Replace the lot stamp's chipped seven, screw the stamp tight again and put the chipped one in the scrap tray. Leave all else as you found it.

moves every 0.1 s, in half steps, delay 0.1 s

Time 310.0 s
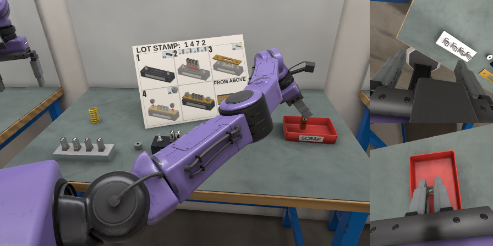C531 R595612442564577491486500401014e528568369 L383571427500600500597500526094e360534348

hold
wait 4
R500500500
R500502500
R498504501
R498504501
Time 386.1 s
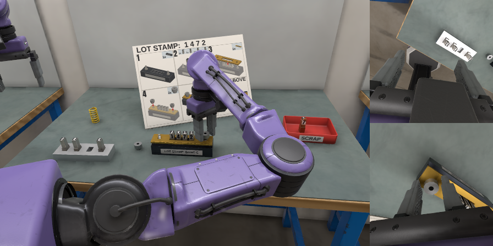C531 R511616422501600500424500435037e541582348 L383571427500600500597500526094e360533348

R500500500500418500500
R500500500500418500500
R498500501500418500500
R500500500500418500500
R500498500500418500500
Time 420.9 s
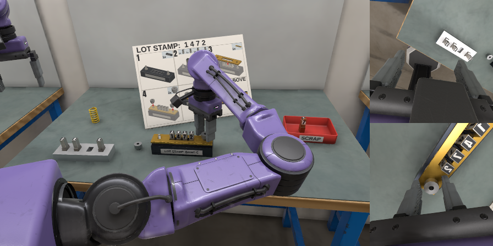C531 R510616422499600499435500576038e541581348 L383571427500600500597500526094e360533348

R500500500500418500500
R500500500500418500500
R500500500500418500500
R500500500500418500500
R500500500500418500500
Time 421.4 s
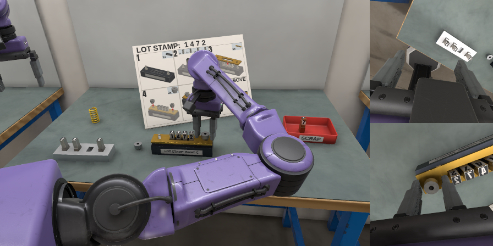C531 R510616422500600499404500528038e541582348 L383571427500600500597500526094e360533348

R500500500500416500500
R498498501501416502500
R498498501501418502500
R500500500501418502500
R499500498500418500500
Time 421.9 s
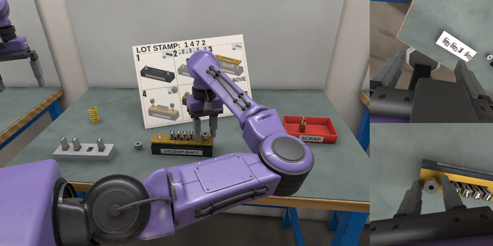C531 R510616423500600499404499470038e541582348 L383571427500600500597500526094e360533348

R499500498500418500500
R499500498500418500500
R500500500500418500500
R502500499501416502500
R500498500501416502500
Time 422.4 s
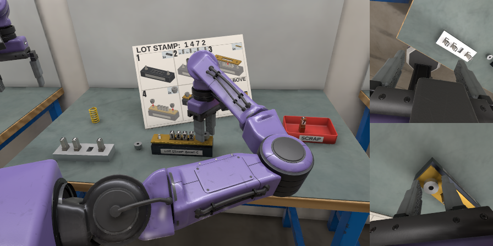C531 R510616423500600499436499423038e541582348 L383571427500600500597500526094e360533348

R500498500501418502500
R500500500500418500500
R500500500500418500500
R500500500500418500500
R498500501501418502500
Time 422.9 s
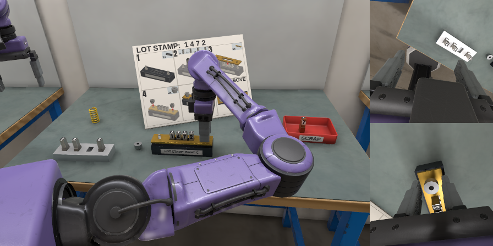C531 R511616423500600499489499401038e541582348 L383571427500600500597500526094e360533348

R498500501501426502500
R500500500503450500500
hold
R499500498500492500500
hold
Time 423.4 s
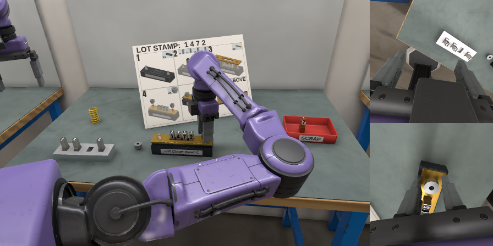C531 R510616423499600500528500404038e541582348 L383571427500600500597500526094e360533348

hold
hold
hold
R500498500500500500497
R500498500500500500497
R500498500500500500497
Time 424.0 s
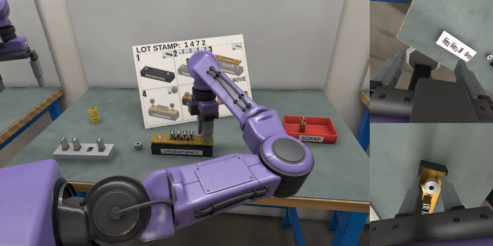C531 R510616423499600499528500404035e541582348 L383571427500600500597500526094e360533348

hold
R500500500500500500497
hold
R500500500500500500497
hold
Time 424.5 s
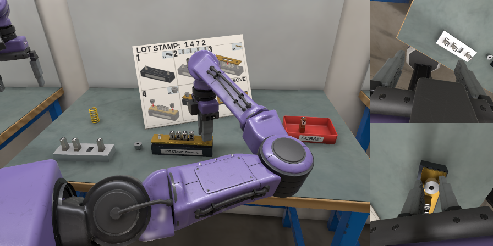C531 R510616423499600499528500404026e541582348 L383571427500600500597500526094e360533348

R499500498500500500497
hold
R499500498500500500497
hold
R500500500500500500497
R500500500500500500497
R500500500500500500497
R500500500500500500497
R500500500500500500497
R500500500500500500497
R500500500500500500497
R500500500500500500497
R500500500500500500497
R500500500500500500497
R500500500500500500497
R500500500500500500497
R500500500500500500497
R500500500500500500497
R500500500500500500497
R500500500500500500497
R500500500500500500497
R500500500500500500497
R500500500500500500497
hold
R500500500500500500497
hold
R500500500500510500500
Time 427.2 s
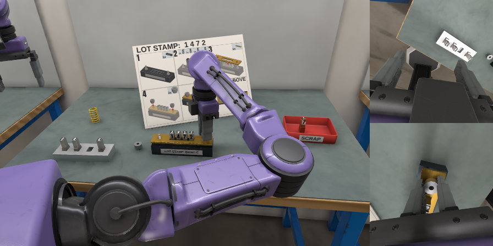C531 R510616423499600499528500404024e541582348 L382571427500600500597500526094e360533348

R500500500500524500497
R500500500500534500497
R500500500500540500497
R500500500499540498497
R500500500499542498497
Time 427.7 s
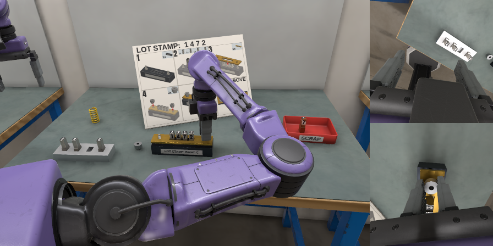C531 R511616423499600499510500401024e541582348 L382571427500600500597500526094e360533348

R499500498499542498500
R499500498500542500500
R499500498500542500500
R499500498500540500500
R500500500499540498500
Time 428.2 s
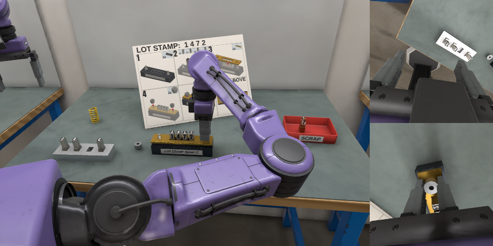C531 R511616423499600499481499402024e541582348 L383571427500600500597500526094e360533348

R500500500499540498500
R500500500499542498500
R500500500500542500500
R500500500500542500500
R500500500500542500500
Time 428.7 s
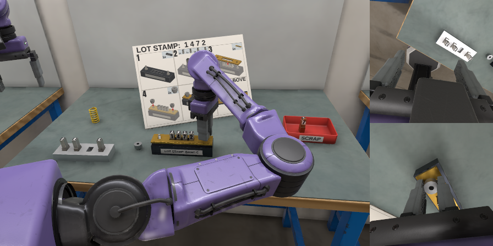C531 R511616423500600499454499411024e541582348 L383571427500600500597500526094e360533348

R500500500500540500500
R500500500500540500500
R500500500500530500500
hold
hold
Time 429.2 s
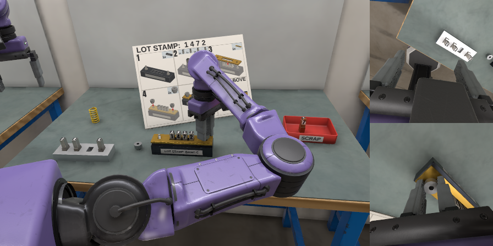C531 R511616423499600499432499426024e541582348 L382571427500600500597500526094e360533348

hold
hold
R500500500500512500500
R500500500499540498500
R500500500499570498500
R499500498499590498500
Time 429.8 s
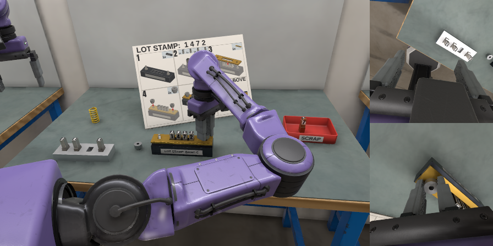C531 R511616423499600499426499432024e541582348 L382571427500600500597500526094e360533348

R499500498499596498500
R499500498499598498500
R499500498499598498500
R500500500500600500500
R500500500500600500500
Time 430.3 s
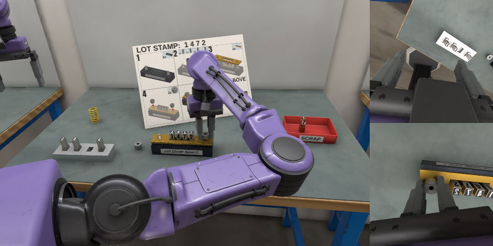C531 R510616423500600499400500491024e541582348 L383571427500600500597500526094e360533348

R500500500500600500500
R500500500499600498500
R500500500499600498500
R500500500499600498500
R500500500499600498500
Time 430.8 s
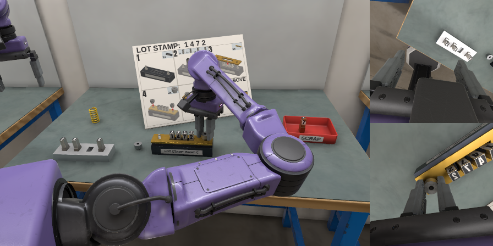C531 R510616423499600499418500557024e541582348 L383571427500600500597500526094e360533348

R500500500499598498500
R500500500499588498500
R500498500500558500500
R500498500500530500500
hold
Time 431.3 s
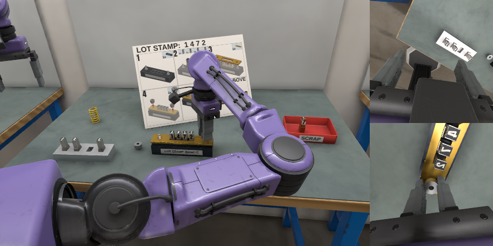C531 R510616423499600499468501595024e541582348 L383571427500600500597500526094e360533348

hold
hold
R500500500500500500514
hold
hold
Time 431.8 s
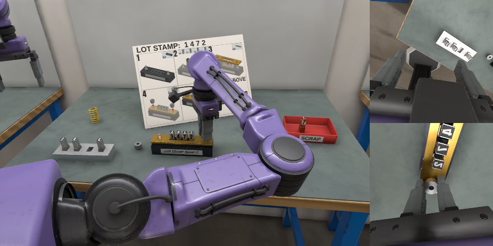C531 R510616423499600499472501596036e541582348 L383571427500600500597500526094e360533348

hold
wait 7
R499498498500490500500
R499498498500466500500
R499500498500442500500
R500500500500426500500
